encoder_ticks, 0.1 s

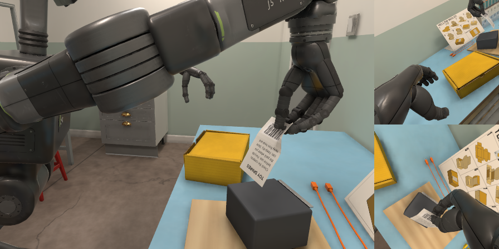R joints 122 50 -91 64 95 -106 14, 531 -397 227, -53 0 -85, 85 0 -53, 0, tips 15 42 123, 21 51 125, 7 52 125, -13 47 122, -28 49 109. L joints 69 41 -32 106 80 -76 12, 534 123 178, 3 -36 -93, -74 62 -26, 70, tips 15 -4 124, 21 -90 125, 4 -90 125, -13 -90 122, -28 -92 108. Torso joints 183. Base. Camera 260 -775 356, 24 93 -29, 97 -25 0
3437,2621,1007,2775,3126,846,2210,0,15,42,123,21,51,125,7,52,125,-13,47,122,-28,49,109,2838,2514,1680,3254,2957,1182,2189,70,15,-4,124,21,-90,125,4,-90,125,-13,-90,122,-28,-92,108,183,0,0,2048

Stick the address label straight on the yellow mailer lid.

3436,2619,1010,2793,3129,845,2242,0,20,67,111,20,36,117,5,41,119,-13,47,122,-28,49,109,2827,2514,1681,3274,2946,1195,2196,75,15,-1,124,21,-93,125,4,-93,125,-13,-94,122,-28,-94,107,183,0,0,2048
